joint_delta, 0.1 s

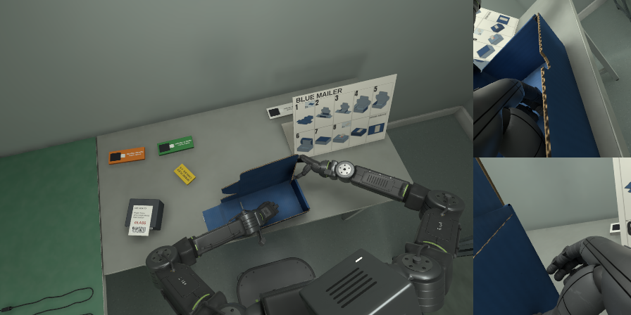R joints 41 55 -72 98 134 -11 -6, 500 -111 928, -8 88 -47, 100 9 0, 48, tips 11 7 105, 18 68 105, 4 68 105, -10 68 102, -23 70 91. L joints 46 37 -92 110 32 -41 17, 371 12 814, 7 1 -100, -37 93 -1, 71, tips 13 3 104, 18 -81 105, 3 -81 105, -11 -81 103, -23 -82 89. Torso joints 797. Base. Camera 165 154 1947, 40 -7 -92, -25 -97 -3

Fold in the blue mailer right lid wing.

R528488457511482535528501t505500500i500501499m500500500r500500500l500500500 L499496496488502506495485t498494501i500500500m499497501r500500500l500500501 B500500500
